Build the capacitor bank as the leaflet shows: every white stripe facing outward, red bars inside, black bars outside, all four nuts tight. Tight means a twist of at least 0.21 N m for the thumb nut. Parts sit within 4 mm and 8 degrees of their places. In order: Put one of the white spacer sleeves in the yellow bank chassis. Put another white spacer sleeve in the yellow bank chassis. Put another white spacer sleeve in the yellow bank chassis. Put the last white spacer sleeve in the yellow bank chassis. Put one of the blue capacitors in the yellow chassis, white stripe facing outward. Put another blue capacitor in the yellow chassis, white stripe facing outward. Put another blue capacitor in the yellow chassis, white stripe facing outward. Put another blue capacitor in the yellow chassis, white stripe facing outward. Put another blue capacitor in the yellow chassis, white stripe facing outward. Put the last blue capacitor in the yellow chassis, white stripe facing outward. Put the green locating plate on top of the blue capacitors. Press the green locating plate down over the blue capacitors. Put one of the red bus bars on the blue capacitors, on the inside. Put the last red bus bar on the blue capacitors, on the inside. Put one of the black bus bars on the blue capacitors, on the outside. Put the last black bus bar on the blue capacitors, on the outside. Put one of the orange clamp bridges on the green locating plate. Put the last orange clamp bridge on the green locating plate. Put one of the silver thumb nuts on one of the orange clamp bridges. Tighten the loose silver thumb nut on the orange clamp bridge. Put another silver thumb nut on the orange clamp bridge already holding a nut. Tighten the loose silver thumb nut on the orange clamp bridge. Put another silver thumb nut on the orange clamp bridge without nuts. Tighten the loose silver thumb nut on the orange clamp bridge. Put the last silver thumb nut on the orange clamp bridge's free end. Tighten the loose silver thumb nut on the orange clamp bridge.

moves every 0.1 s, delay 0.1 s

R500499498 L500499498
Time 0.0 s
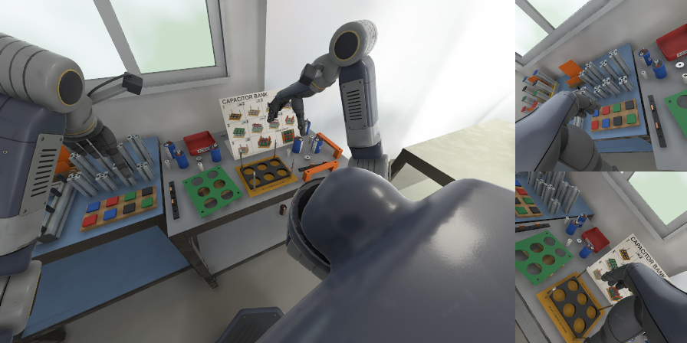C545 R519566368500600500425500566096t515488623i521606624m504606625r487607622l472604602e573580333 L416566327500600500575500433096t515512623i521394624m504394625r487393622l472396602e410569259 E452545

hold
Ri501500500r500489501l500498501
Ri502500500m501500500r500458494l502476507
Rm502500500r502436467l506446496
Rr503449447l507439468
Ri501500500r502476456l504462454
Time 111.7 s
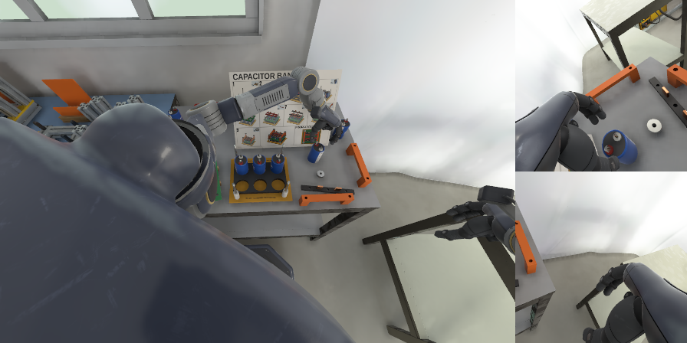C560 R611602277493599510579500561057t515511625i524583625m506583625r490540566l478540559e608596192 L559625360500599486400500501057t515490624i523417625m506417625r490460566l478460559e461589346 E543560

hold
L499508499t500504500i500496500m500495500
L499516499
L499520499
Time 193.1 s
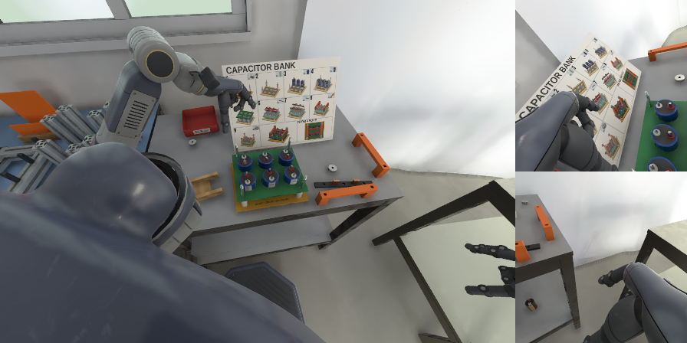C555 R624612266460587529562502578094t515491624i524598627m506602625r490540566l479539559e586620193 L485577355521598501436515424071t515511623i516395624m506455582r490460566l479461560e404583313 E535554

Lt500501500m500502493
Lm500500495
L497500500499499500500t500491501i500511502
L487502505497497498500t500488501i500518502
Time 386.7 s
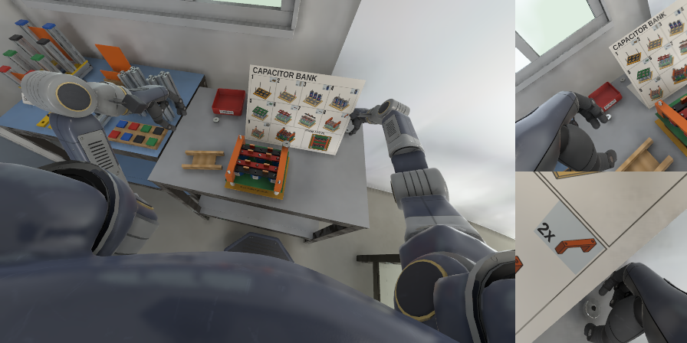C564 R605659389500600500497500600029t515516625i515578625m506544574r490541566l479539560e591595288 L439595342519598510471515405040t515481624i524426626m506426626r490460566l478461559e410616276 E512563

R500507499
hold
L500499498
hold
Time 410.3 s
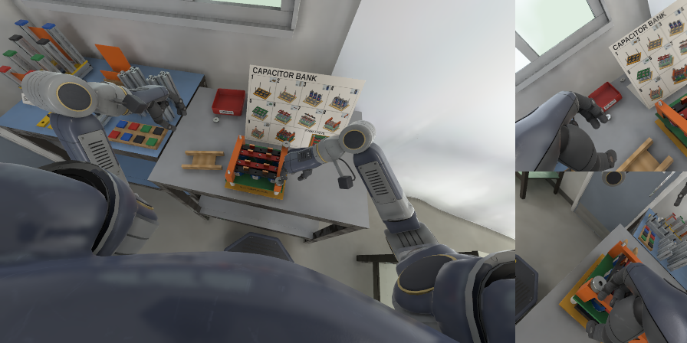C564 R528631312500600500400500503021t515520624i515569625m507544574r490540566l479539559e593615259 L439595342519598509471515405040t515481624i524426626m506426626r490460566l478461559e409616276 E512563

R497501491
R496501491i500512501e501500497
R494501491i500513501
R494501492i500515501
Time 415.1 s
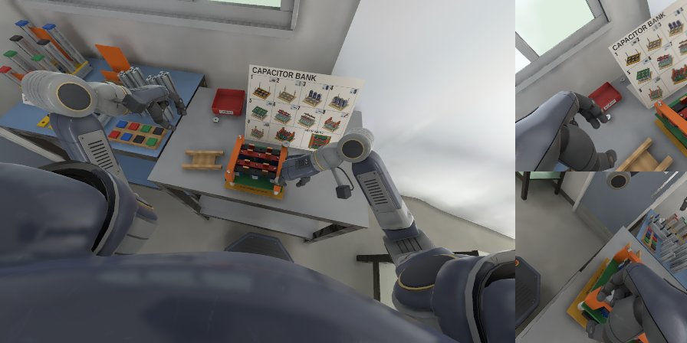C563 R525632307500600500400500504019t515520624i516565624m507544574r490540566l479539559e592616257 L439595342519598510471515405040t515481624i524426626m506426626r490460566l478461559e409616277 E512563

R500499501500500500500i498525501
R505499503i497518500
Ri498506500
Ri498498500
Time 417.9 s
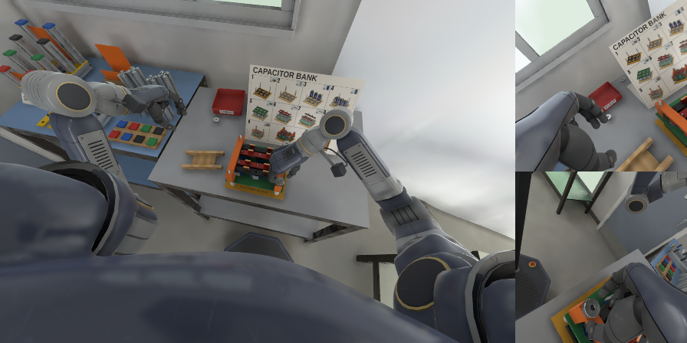C563 R518628311501600499404500473024t515520624i515574625m507544574r490540566l479539559e592609274 L439595342519598510471515405040t515481624i524426626m506426626r490460566l478461559e410616277 E512563

Rt500499501i500502501m500500501
Rt500492502i501510502m499501512
Rt500481502i504521502m498514535
Rt500474499i506523500m499537547
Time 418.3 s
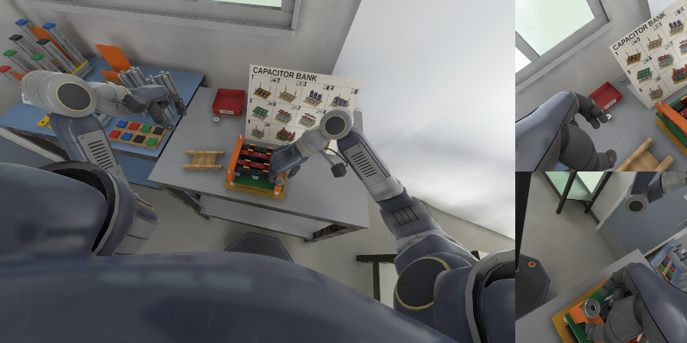C563 R518628311501600499404500474038t515511626i516585628m506545589r490540566l479539559e592609274 L439595342519598510471515405040t515481624i524426626m506426626r490460566l478461559e410616277 E512563

Rt501476497i506520497m501557537
Ri505512497m502549516
Rm501529502
Rt500498499
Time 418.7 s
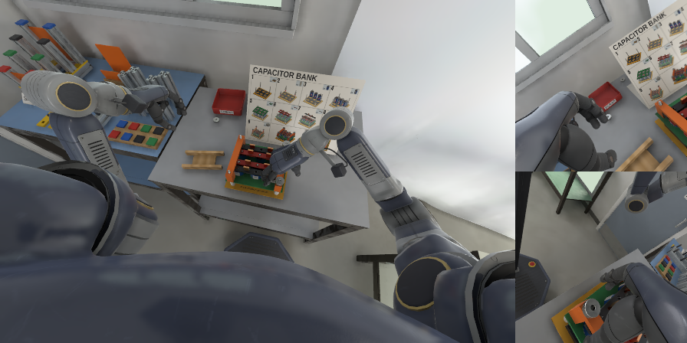C563 R518628311501600499404500474096t516488623i523605625m506603626r490540566l479539559e592609274 L439595342519598510471515405040t515481624i524426626m506426626r490460566l478461559e410616277 E512563

hold
Rt499509501i500496501m500496500
Rt500517501i500488501m500488500
R500500498t500517501i500488501m500488500
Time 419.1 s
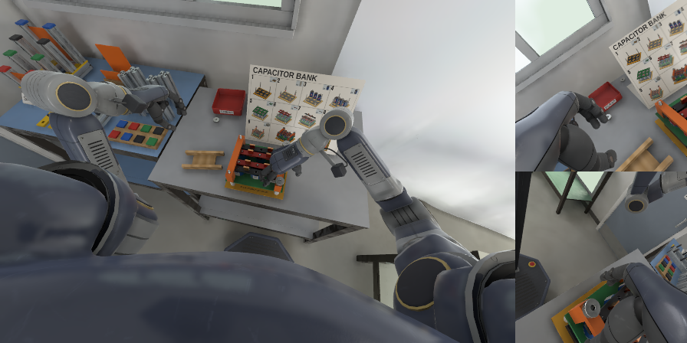C563 R518628311501600499404500474089t515496624i524600626m506601625r490540566l479539559e592609274 L439595342519598510471515405040t515481624i524426626m506426626r490460566l478461559e410616277 E512563

Rt500514500i500489500m500488500
Rt500514500i500489500m500488500
Rt500513500i500489500m500488500
Rt500507500i500489500m500488500
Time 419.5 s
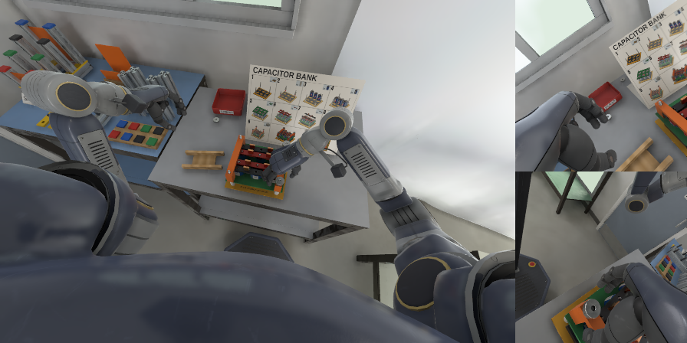C563 R518628311501600499404500474052t515516624i523583626m506583625r490540566l479539559e592609274 L439595342519598510471515405040t515481624i524426626m506426626r490460566l478461559e410616277 E512563

Rt500504500i500489500m500490500
Rt500502500i500495500m500495500
Rt500498500i500499500m500499500
Rt500507499i500496499m500496499r500500499l500500499
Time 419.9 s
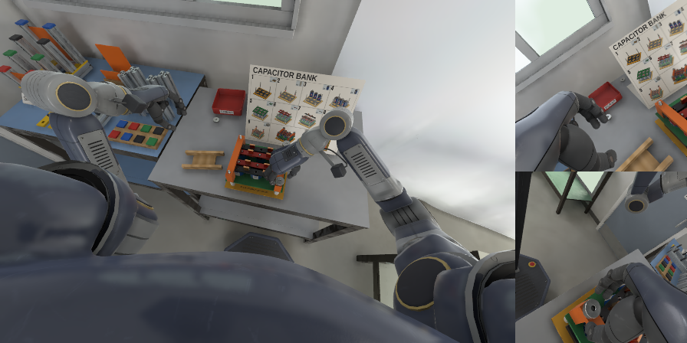C563 R518628311501600499404500474043t515518624i524577626m506576625r490540566l479539559e592609274 L439595342519598510471515405040t515481624i524426626m506426626r490460566l478461559e410616277 E512563

Rt500501500i500498500m500498500r500500501l500500501
Rt500507499i500495499m500496499r501500500l500500499
Rt500498500i500501500m500501500r500500501l500500501
Ri500501500
Rt500497501
hold
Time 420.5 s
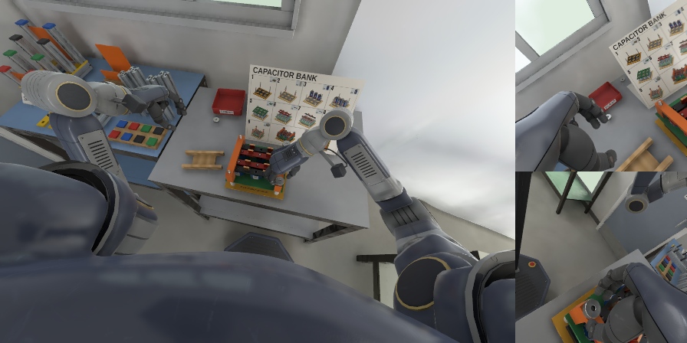C563 R518628311501600499404500474040t515520624i524574625m506574625r490540566l478539560e592609274 L439595342519598510471515405040t515481624i524426626m506426626r490460566l478461559e410616277 E512563

R500504498
R499509498
R499511498
R499510498
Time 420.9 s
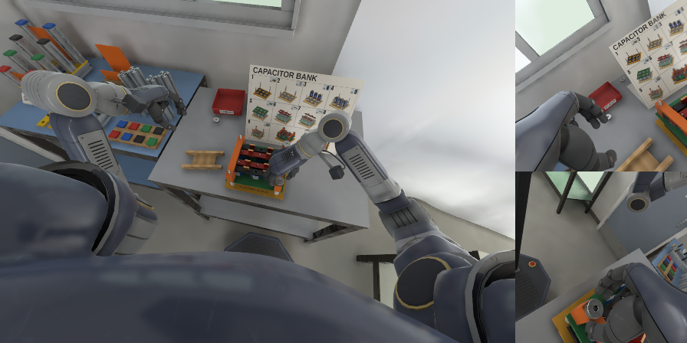C563 R517631310501600499404500474040t515519624i524574625m506575625r490540566l478539560e591610272 L439595342519598510471515405040t515481624i524426626m506426626r490460566l478461559e410616277 E512563

R500506498
hold
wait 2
Rt500506500i500495500m500496500
hold
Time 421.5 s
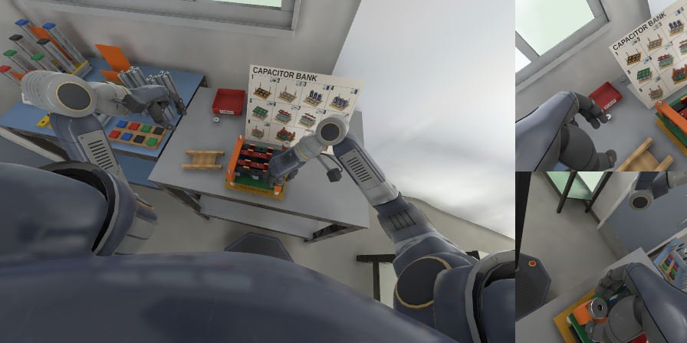C563 R517633310501600499404500474040t515520624i524574625m506574625r490540566l478539560e591611271 L439595342519598510471515405040t515481624i524426626m506426626r490460566l478461559e410616277 E512563

Rm500496500
Rt500505500i500495500m500496500
Rt500504500m500496500
Rt499500500i500495500m500496500
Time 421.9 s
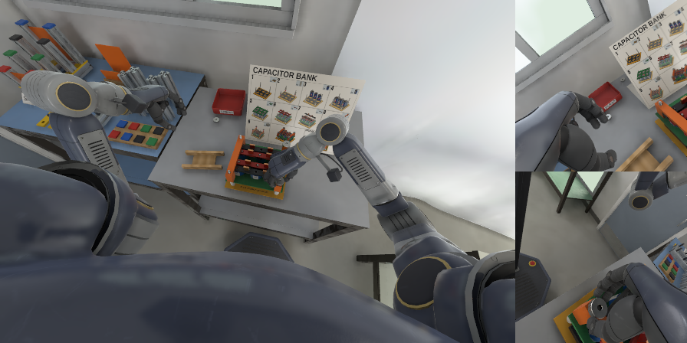C563 R517633310501600499404500474028t515526625i524568625m506569625r490540566l478539560e591611271 L439595342519598510471515405040t515481624i524426626m506426626r490460566l478461559e410616277 E512563

Rt500499500i500495500m500496501
Ri500501500m500496501
Rt501509498i500497499m500498499l501500499
Rt502524493i499491497m500493496r500500497l501500497
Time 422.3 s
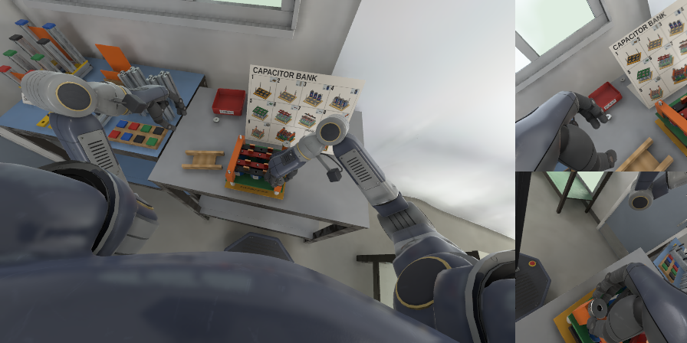C563 R517633310501600500404500474024t515526625i524565625m506566625r490540566l479539560e591611271 L439595342519598510471515405040t515481624i524426626m506426626r490460566l478461559e410616277 E512563

Rt502528491i498488496m500491495
Rt502525491r500500497
Rt501525491i498487496m500489495r500500497l501500497
hold
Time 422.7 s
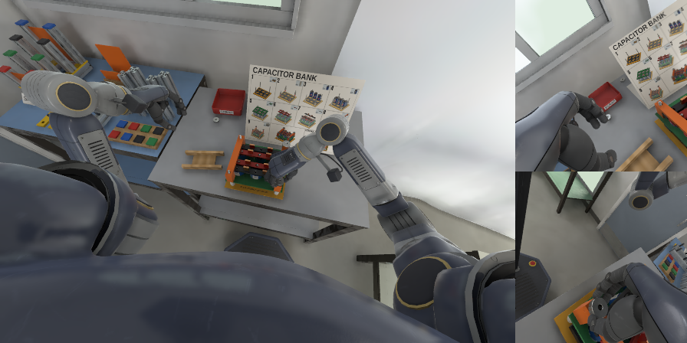C563 R517633310501600499404500474022t516529624i524565625m506566625r490540563l479539557e591611271 L439595342519598510471515405040t515481624i524426626m506426626r490460566l478461559e410616277 E512563

Rt501524492r500500497
Rr500500497l500500498
Rt501526490m499488495l500500498
Rr500501497l500500498
R500499499501503500500t502528490i498487496l500501498
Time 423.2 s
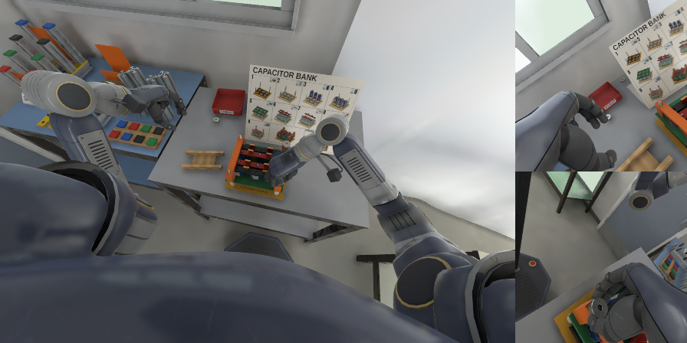C563 R517633310501600499404500474021t516529624i524564625m506566625r490540559l479539553e591611271 L439595342519598510471515405040t515481624i524426626m506426626r490460566l478461559e410616277 E512563

R500499499501507500500t502531488i497485495m500486494
R500499499500511500500t503533486i497483494m500484493r500501499
R500499500500512500500l500501499
R500499500500512500500r500501499e501504491
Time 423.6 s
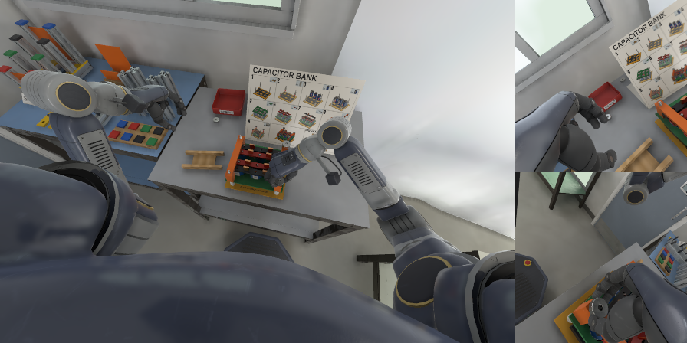C563 R517633310501600500401501487021t515529624i524564625m506566625r490541557l478541552e591613267 L439595342519598510471515405040t515481624i524426626m506426626r490460566l478461559e410616277 E512563

R500499500500512500500r499501499l500501499
R500500500501512500500
R500499500501512500500
R500499500500512500500
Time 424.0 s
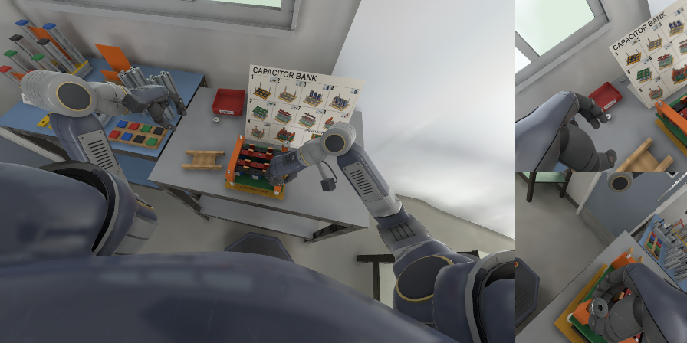C563 R517633310501600500400501505021t514529624i525564625m506566625r490542556l478542551e590616263 L439595342519598510471515405040t515481624i524426626m506426626r490460566l478461559e410616277 E512563

R500499500500512500500
R500499500500510500500
R500499500501506500500
Rt506534486i497485495r500501500
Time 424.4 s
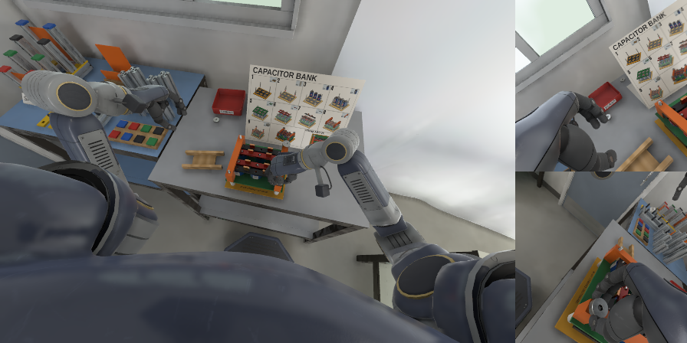C563 R517633310501600499402501518021t513529624i524563625m506566625r489542556l478542551e589618259 L439595342519598510471515405040t515481624i524426626m506426626r490460566l478461559e410616277 E512563

hold
R501499500500500500500
hold
Rt507534485i497484494
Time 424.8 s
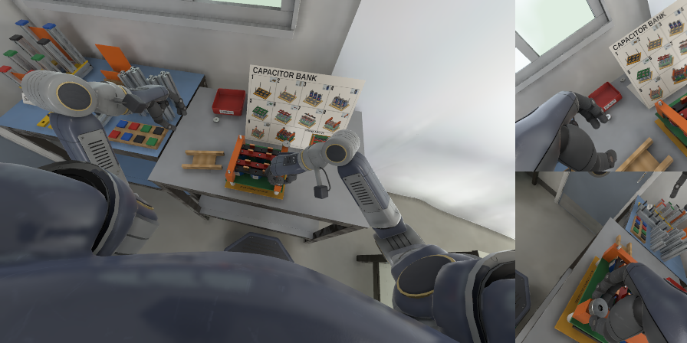C563 R517633310500600500402501518021t513529624i524564625m506566625r490543556l478542551e589618259 L439595342519598510471515405040t515481624i524426626m506426626r490460566l478461559e410616277 E512563

R501500500500503500500
R501500500500508500500
R500499500500512500500
R500499500501513500500
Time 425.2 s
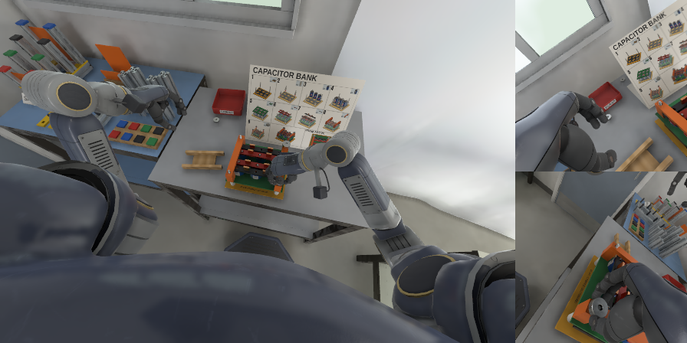C563 R517633310500600499403500526021t513529624i525564625m506566625r490543556l478542551e588620257 L439595342519598510471515405040t515481624i524426626m506426626r490460566l478461559e410616277 E512563

R501499500501513500500t508534485
R501499500500514500500e496504491
R501499500500511500500
R501499500500506500500t509533486
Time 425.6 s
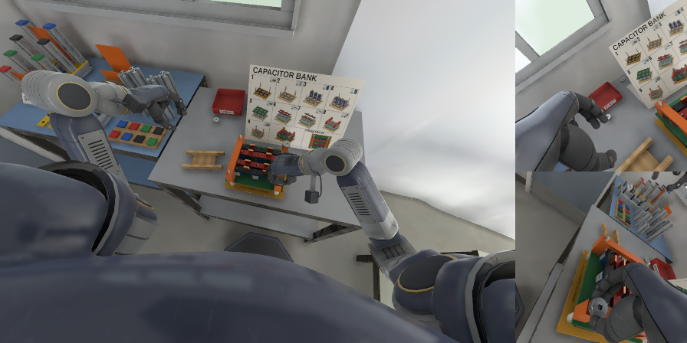C563 R517633310500600500410500544020t513529624i525564625m506566625r490543556l478542551e586622252 L439595342519598510471515405040t515481624i524426626m506426626r490460566l478461559e410616277 E512563

hold
hold
R501499499501506499500
R501499499501511499500t510533486
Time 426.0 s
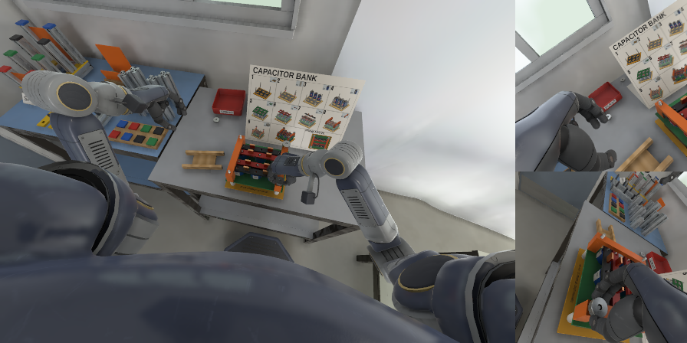C563 R517633310500600499412500547020t514529624i525564625m506566625r490543556l478542551e585623251 L439595342519598510471515405040t515481624i524426626m506426626r490460566l478461559e410616277 E512563

R501499499500513500500
R501499499500514500500
R501499499500514500500
R502500499500513500500
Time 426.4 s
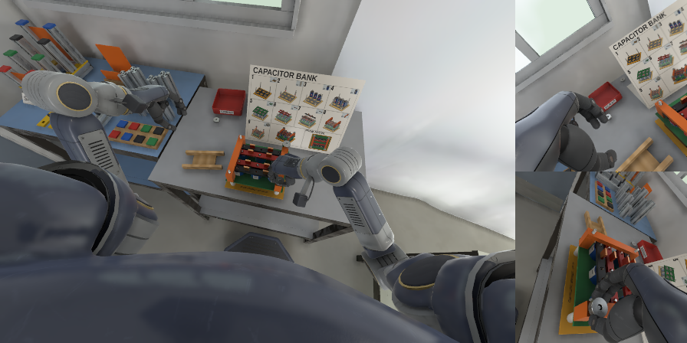C563 R517633310500600500423500564020t515529624i525563625m506566625r490543556l478542551e580625247 L439595342519598510471515405040t515481624i524426626m506426626r490460566l478461559e410616277 E512563

R502499499500508500500
hold
hold
R502500500501504499500
